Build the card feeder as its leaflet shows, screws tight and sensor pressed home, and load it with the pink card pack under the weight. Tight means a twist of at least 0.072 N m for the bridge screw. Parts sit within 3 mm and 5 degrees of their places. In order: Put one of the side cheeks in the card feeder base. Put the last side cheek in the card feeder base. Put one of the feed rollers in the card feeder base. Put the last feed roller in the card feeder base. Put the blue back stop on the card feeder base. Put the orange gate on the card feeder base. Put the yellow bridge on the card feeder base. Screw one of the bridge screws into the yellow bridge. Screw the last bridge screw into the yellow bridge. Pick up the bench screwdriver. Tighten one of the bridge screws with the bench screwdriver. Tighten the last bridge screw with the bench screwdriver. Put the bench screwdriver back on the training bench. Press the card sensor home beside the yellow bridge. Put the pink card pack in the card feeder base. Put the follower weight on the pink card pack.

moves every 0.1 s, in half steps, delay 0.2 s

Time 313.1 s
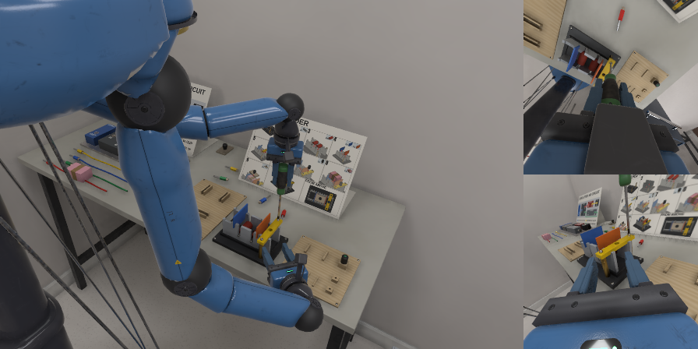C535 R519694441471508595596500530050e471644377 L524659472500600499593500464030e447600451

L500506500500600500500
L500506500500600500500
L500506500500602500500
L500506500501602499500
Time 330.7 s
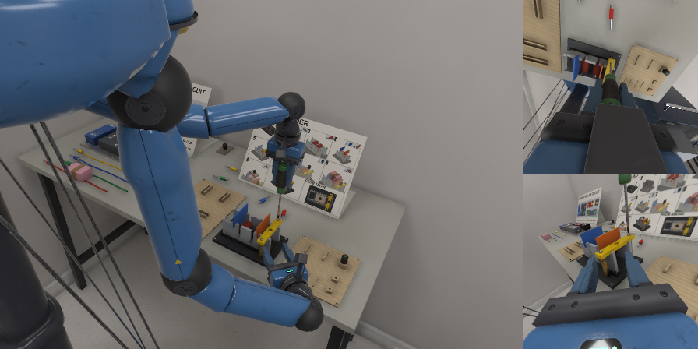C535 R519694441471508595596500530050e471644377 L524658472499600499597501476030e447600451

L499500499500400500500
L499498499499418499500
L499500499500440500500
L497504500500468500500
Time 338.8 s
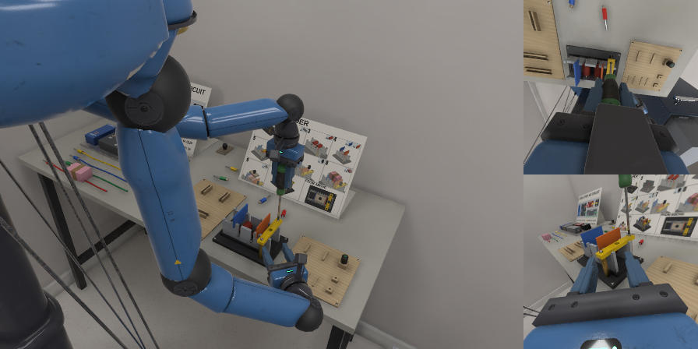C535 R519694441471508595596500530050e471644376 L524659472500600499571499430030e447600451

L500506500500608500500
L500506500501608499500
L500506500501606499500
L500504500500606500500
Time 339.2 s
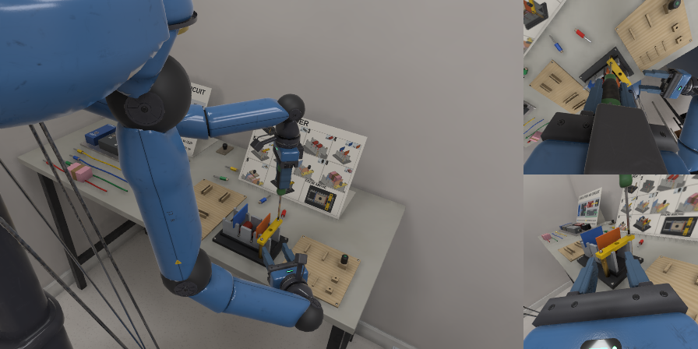C535 R519694441471508595596500530050e471644377 L524659472499600499499499400030e447599451

L500504500501606501500
L500504500503606500500
L499504499501606499500
L499504499501606499500
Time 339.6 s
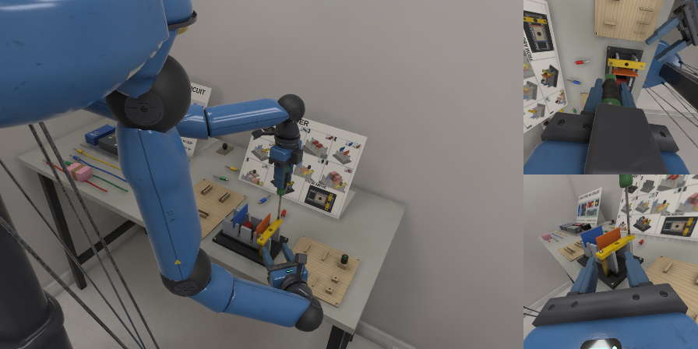C535 R519694441471508595596500530050e471644377 L525659472499600500428499431030e447600451

L499504499500606500500
L500504500500608500500
L500504500500608500500
L499504499500606500500
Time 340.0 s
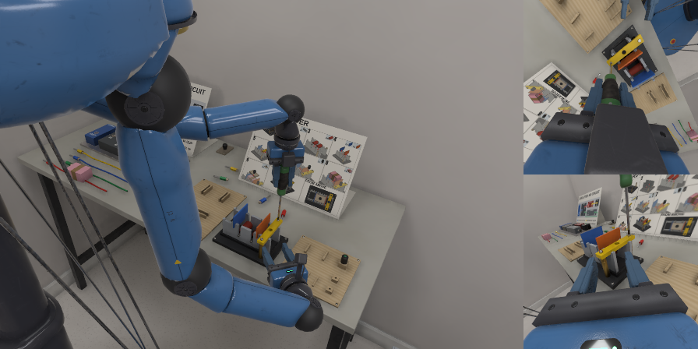C535 R519694441471508595596500530050e471644377 L524659471500600500400500503030e447600451

L499504499500602500500
L497504500500584500500
L497504500500562500500
L500504500500534500500
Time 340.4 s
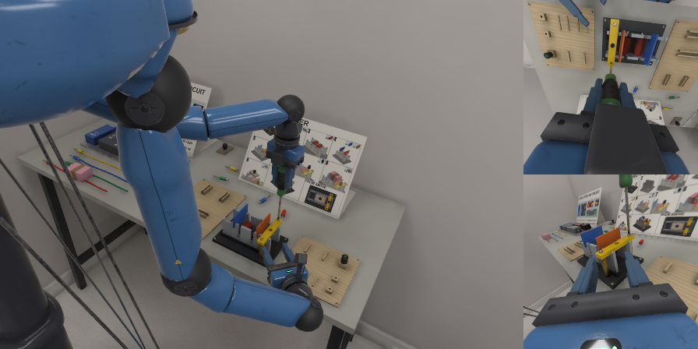C535 R519694441471508595596500530050e471644377 L524659471500600501430500571030e447601451

L500504500
hold
hold
L500500500
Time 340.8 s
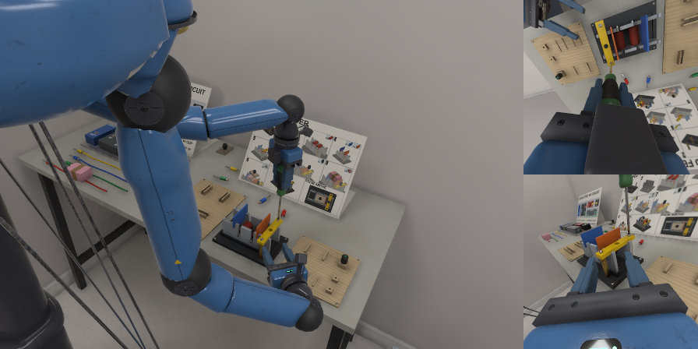C535 R519694441471508595596500530050e471644377 L524659471500600501446500584030e447601451

L499496499
L500492500
L500492500500498500500
L500494500500478500500
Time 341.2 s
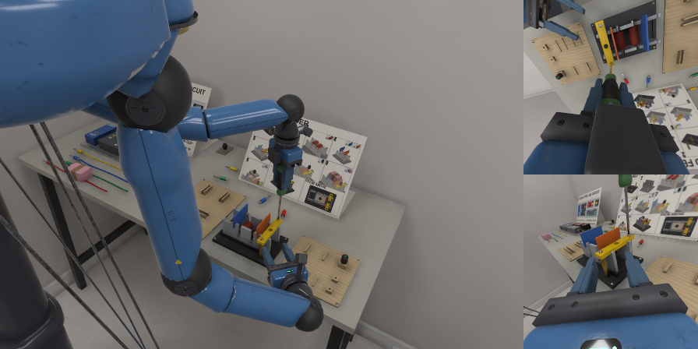C535 R520694441471508595596500530050e471644377 L524659471500600501446500584030e446601450

L499498499500454500500
L500498500500428500500
L501498499500406500500
L503498500500396500500
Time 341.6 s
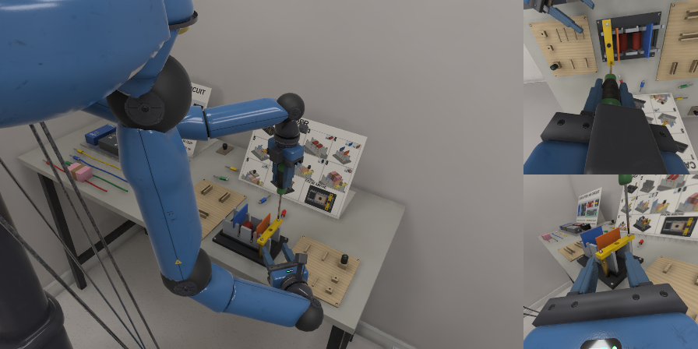C535 R519694441471508595596500530050e471644376 L524658471500600500421500562030e447601451

L501500501500394500500
L500500500500396500500
L500498500500396500500
L500498500500396500500
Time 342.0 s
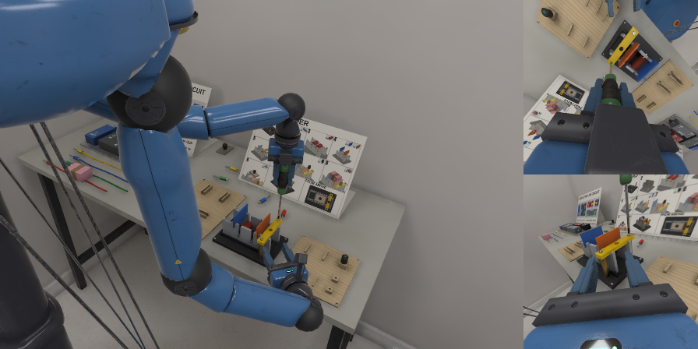C535 R519694441471508595596500530050e471644377 L524658471500600500401500487030e447600451

L501498501500394500500
L500498503500394500500
L500498503500396500500
L499500501500396500500
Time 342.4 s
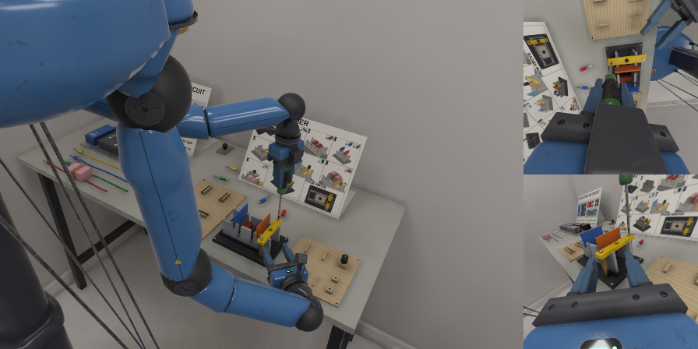C535 R519694441471508595596500530050e471644377 L525658472500600500440500420030e447600451

L499498501500394500500
L497498500500394500500
L497498500500398500500
L499500501500418500500
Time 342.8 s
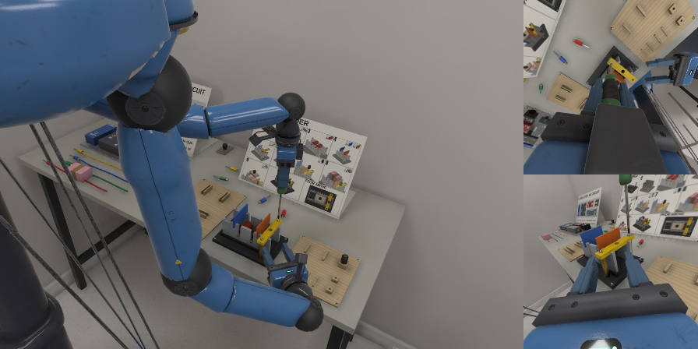C535 R519694441471508595596500530050e471644377 L524658472500600500516500401030e447600451

L500500500500440500500
L500504500500468500500
L500506500500490500500
L500506500
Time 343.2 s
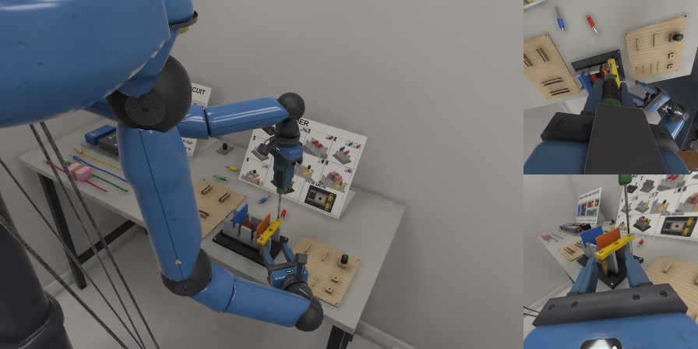C535 R519694441471508595596500530050e471644377 L524659472500600500559500419030e447600451

L500508500
L499508501501514499500
L500508500501530499500
L500508500501544501500
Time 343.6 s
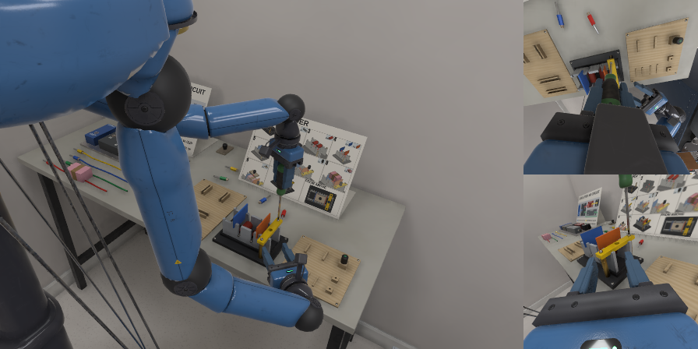C535 R519694441471508595596500530050e471644377 L524659472500600499556500417030e447600451

L501508501501558501500
L500510503500564500500
L499510501500564500500
L500510500501564499500
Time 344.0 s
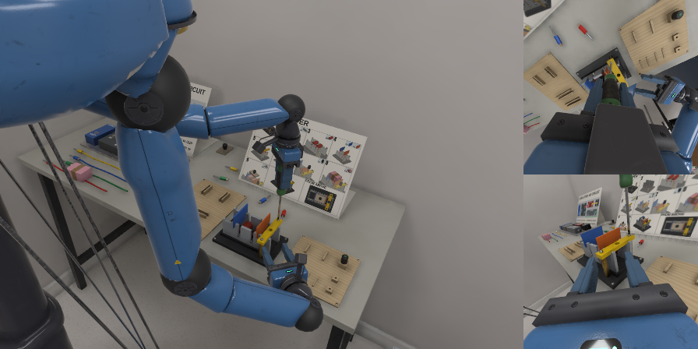C535 R519694441471508595596500530050e472644377 L524659472499600499520499402030e448599451

L500510500501566499500
L500510500501566499500
L500508500501566499500
L500508500501564501500
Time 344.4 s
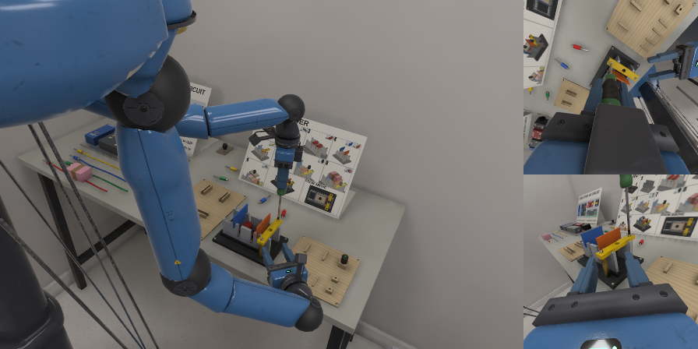C535 R519694441471508595596500530050e472644377 L524659472500600500472500404030e447599451

L501508501501564501500
L500508500500566500500
L500510500501566499500
L499510499501564499500
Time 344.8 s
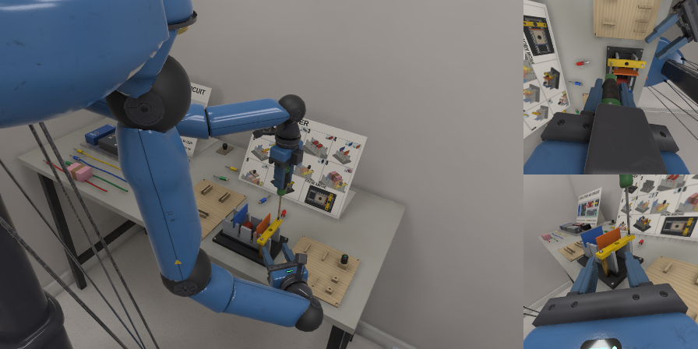C535 R519694441471508595596500530050e471644377 L525659472499600500430499428030e448599451

L500510500501564499500
L500510500500566500500
L500510500500566500500
L500510500500566500500
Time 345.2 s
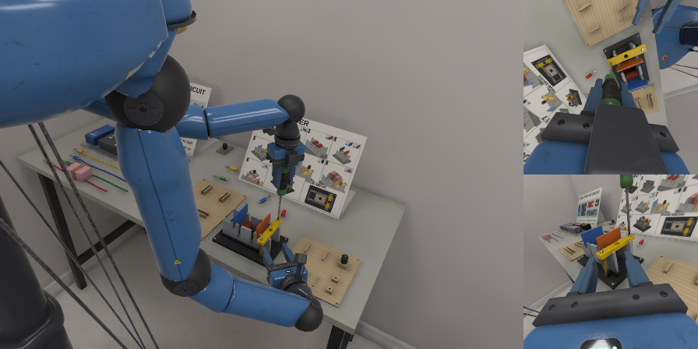C535 R519694441471508595596500530050e471644377 L524659471500600500405500469030e447599451

L499510499500562500500
L499510499501552499500
L500510500501538499500
L499510501500520500500
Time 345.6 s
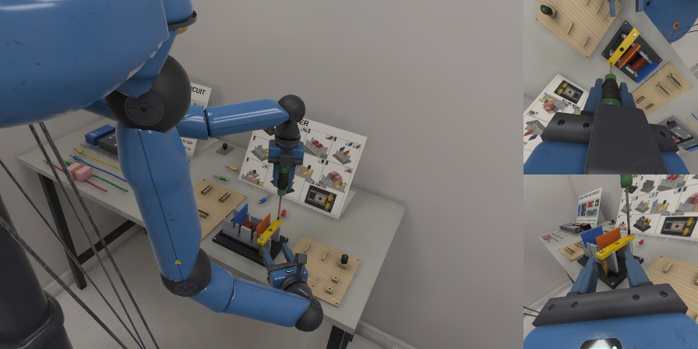C535 R519694441471508595596500530050e471644377 L524660471500600501401500513030e447600451

L499510501500508500500
hold
L500510500
hold
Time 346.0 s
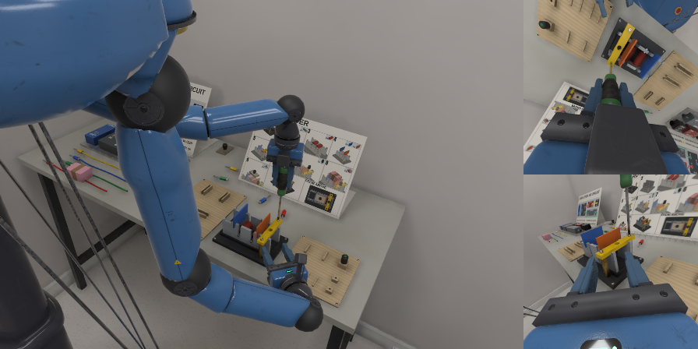C535 R519694441471508595596500530050e471644377 L524660471500600501402500522030e447600451

hold
hold
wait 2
L500510500500512500500
L499510501500526500500
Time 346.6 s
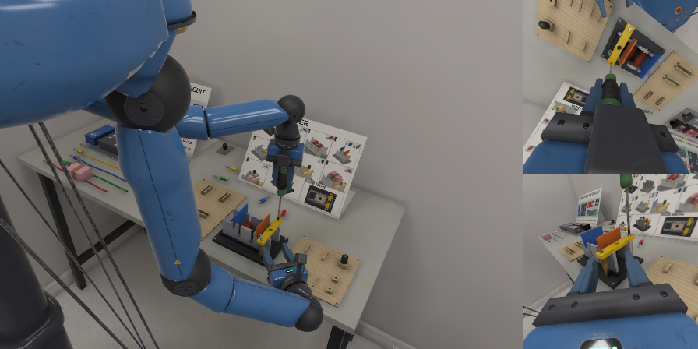C535 R519694441471508595596500530050e471644377 L524660471500600501402500522030e447600451

L499510501500540500500
L499508501500548500500
L500508500500554500500
L500508500500556500500
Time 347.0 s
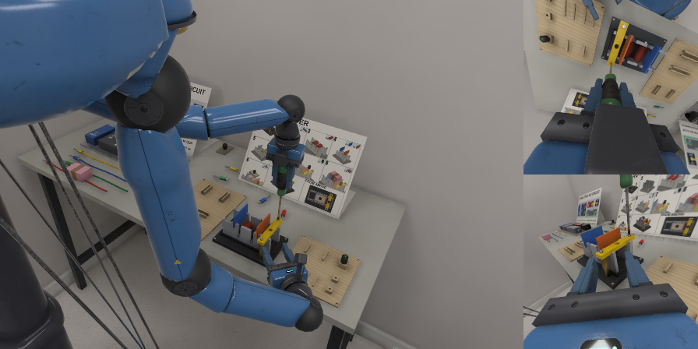C535 R519694441471508595596500530050e471644377 L524660471500600500412500547030e447600451

L499508499501556499500
L497508500501554499500
L499508501500544500500
L499508501500532500500
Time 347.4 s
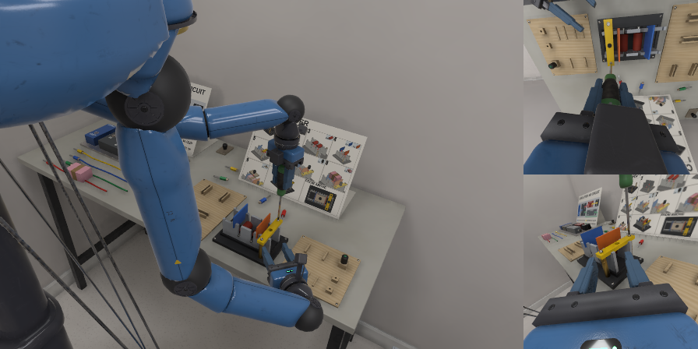C535 R519694441471508595596500530050e471644377 L524660471500600501437500578030e447601450

L500508500500518500500
hold
hold
hold
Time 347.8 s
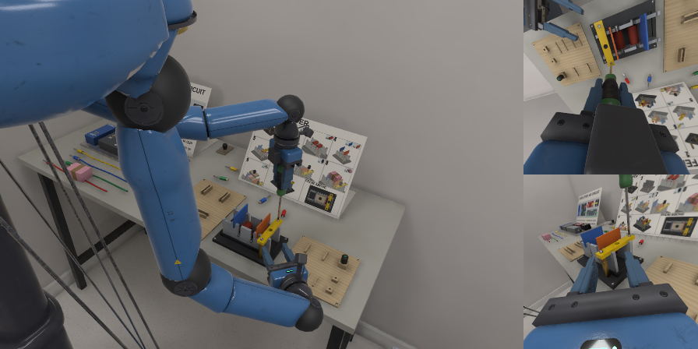C535 R519694441471508595596500530050e471644377 L524660471500600500449500586030e447600451

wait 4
L499504499
L499498499
L500492500
L500490500500498500500
L500488500500478500500
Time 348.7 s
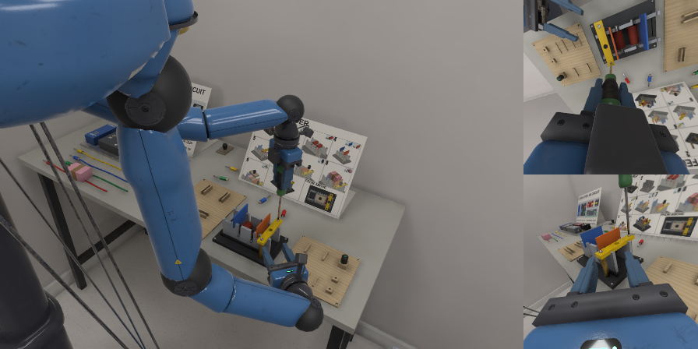C535 R520694441471508595596500530050e471644377 L524660471500600500449500586030e446601450

L499490499501454499500
L499500499500426500500
L500502500500404500500
L501500501500394500500
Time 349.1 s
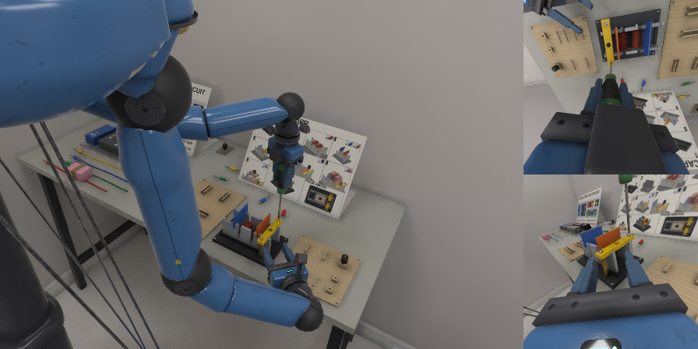C535 R519694441471508595596500530050e471644376 L524658471500600501423500564030e447601451

L503500500500392500500
L503500500500392500500
L500498500500398500500
L497498500500416500500
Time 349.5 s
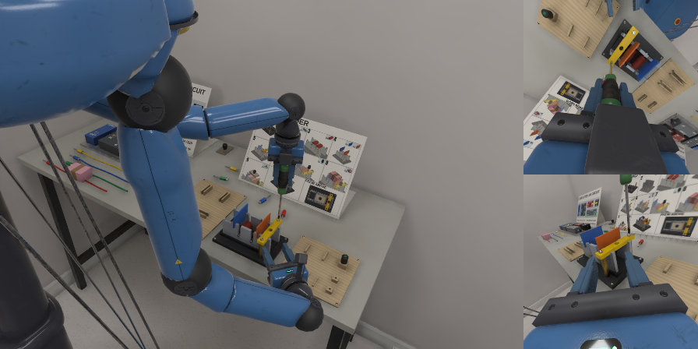C535 R520694441471508595596500530050e471644377 L525658471500600501401500488030e447600451

L499498501500438500500
L500504500500468500500
L501506499500490500500
L501508499
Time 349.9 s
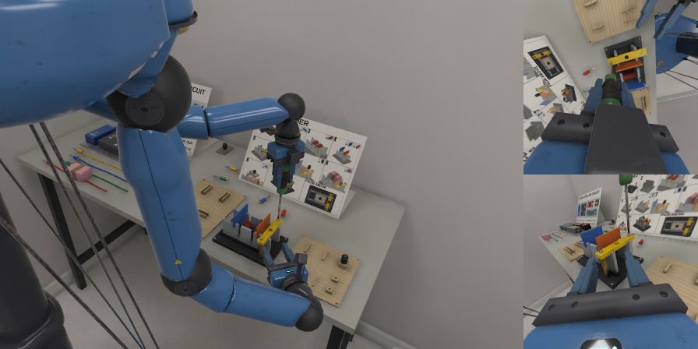C535 R519694441471508595596500530050e471644377 L524659472500600500417500444030e447600451

L500508500
L500510500
L499510501
L500510500500508500500
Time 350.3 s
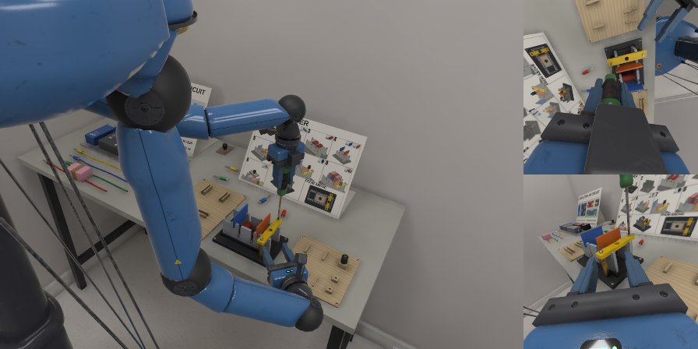C535 R519694441471508595596500530050e471644377 L525660471499600500417500444030e448599451

L500510500500516500500
L500510500500526500500
L500510500499534499500
L500510500499538499500
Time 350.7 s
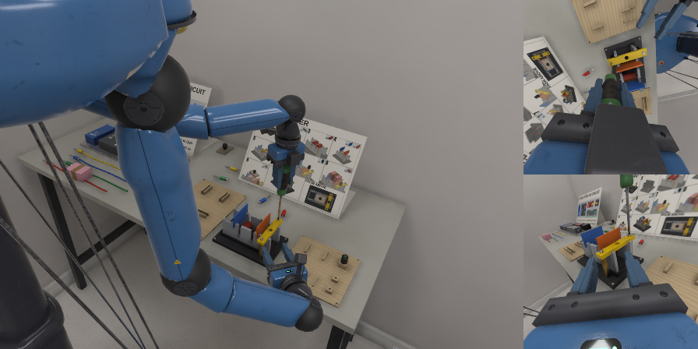C535 R519694441471508595596500530050e472644377 L525660471499600501412500453030e448599451

L500510500500538500500
L500510500500530500500
L500510500501522499500
L500510500500514497500
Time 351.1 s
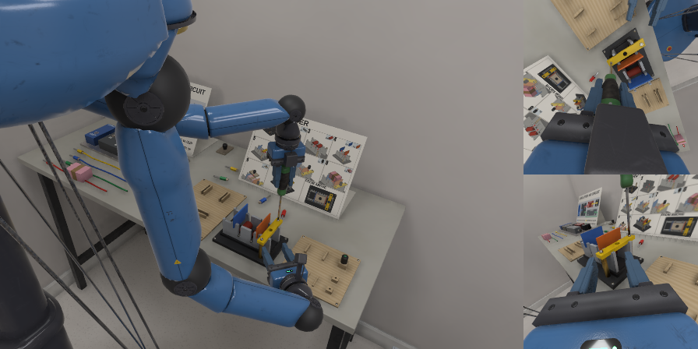C535 R519694441471508595596500530050e471644377 L525660471499600500403499476030e448599451

hold
L500510500
L500510500500502500500
hold
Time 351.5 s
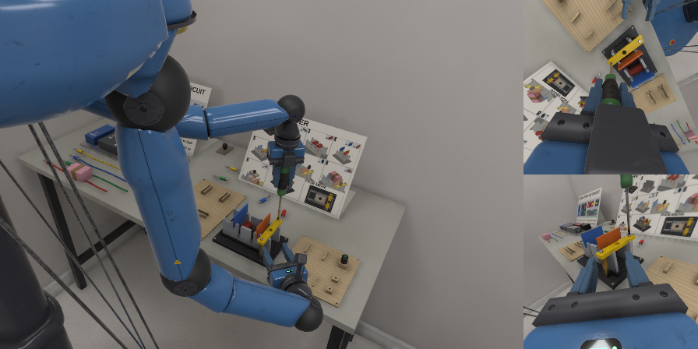C535 R519694441471508595596500530050e471644377 L524660471500600501402500481030e447600451

hold
L500510500500512500500
L500510500500526500500
L499510501499540499500
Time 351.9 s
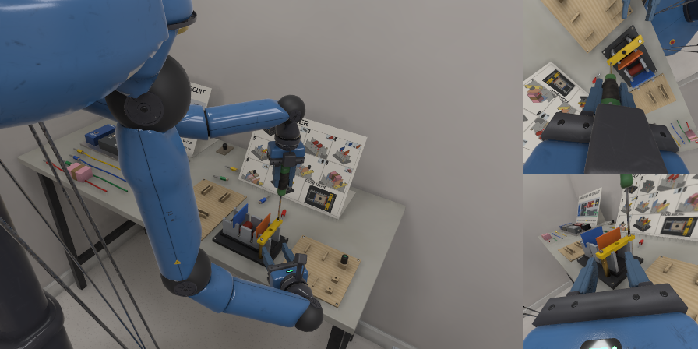C535 R519694441471508595596500530050e471644377 L524660471499600501401499485030e447599451

L497510500499550499500
L499510499500546500500
L500510500500534500500
L500510500500520500500
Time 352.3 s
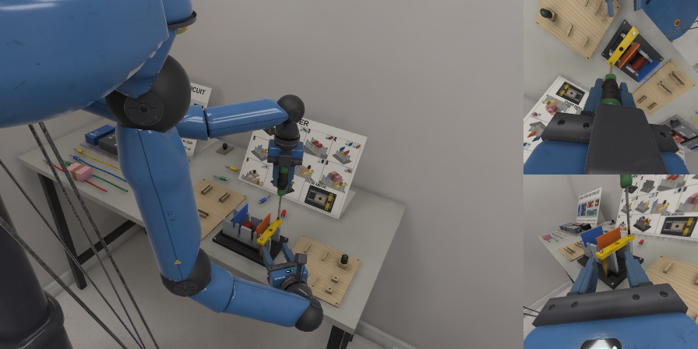C535 R519694441471508595596500530050e471644377 L524660471500600500401500515030e447600451

hold
hold
R504494501500498500500 L500504500
R506488503500496500500 L499498499
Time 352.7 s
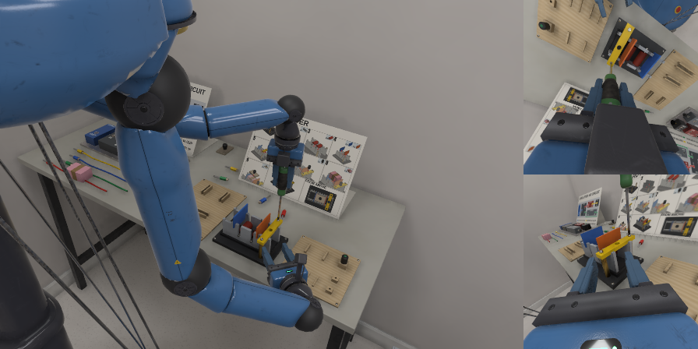C535 R519694441471508595596500530050e471644377 L524660471500600501403500523030e447599451

R510476504500494500500 L500492500
R516462503500492500500 L500484500
R519450503500488500500 L499482499500508500500
R519444503500486500500 L499482499501516499500
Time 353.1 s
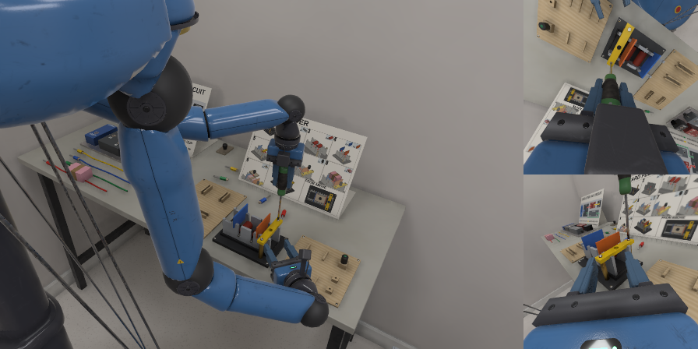C535 R522689442467509594594500534050e473644377 L524660471500600500403500523030e447601451

R519442506500486500500 L499480499501524499500
R519442509500486500500 L499478499501530499500
R518446519501486499500 L499478499500534500500
R518450527501488499500 L499476499500534500500
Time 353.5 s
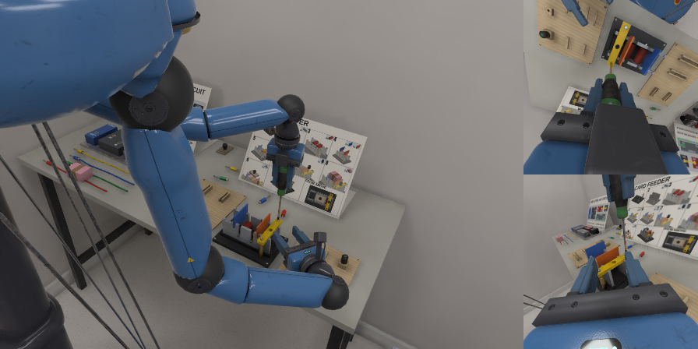C535 R527677444457509590590501543050e478643378 L524659471500600500408500538030e446601450

R517452535501488501500 L499474499501534499500
R516454536501488501500 L499472499501534499500
R513456539501488499500 L499470499501534499500
R508460539501490499500 L497468497501534499500
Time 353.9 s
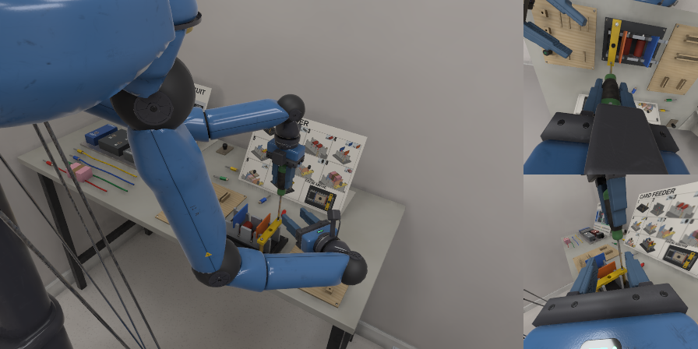C535 R532667452448509585585501552050e487641382 L524659471500600500420500560030e446601451

R496470534501494499500 L498466496501534499500
R484484526 L498466496501534499500
R481492515 L498464496501528499500
R483494506500500500500 L497464497500520497500
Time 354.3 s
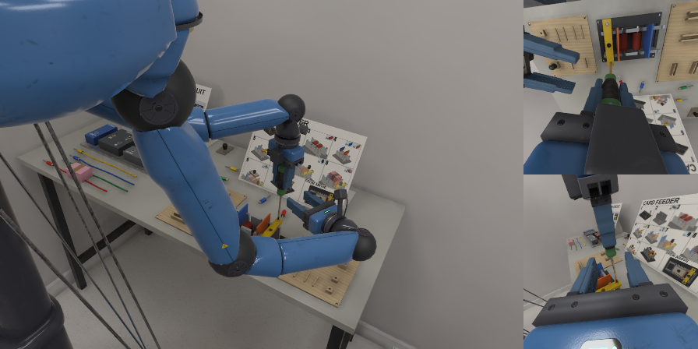C535 R533661460444509582583500556050e491639385 L524659471499600500436499577030e446601450

R489496501 L491478495500512500500
hold
hold
hold
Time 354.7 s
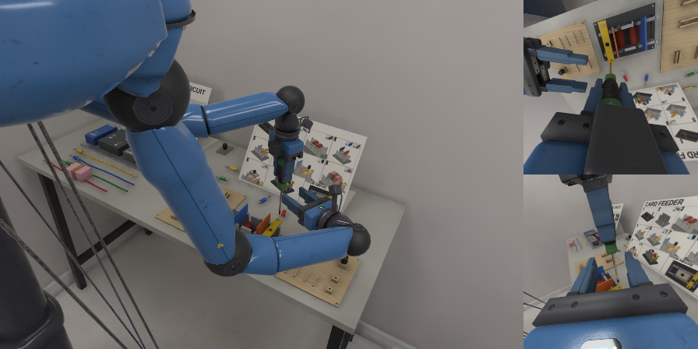C535 R530660461444509582583500556050e490639385 L523654471501600501444500583030e447600450

hold
hold
L494500497
R496496499 L494500497
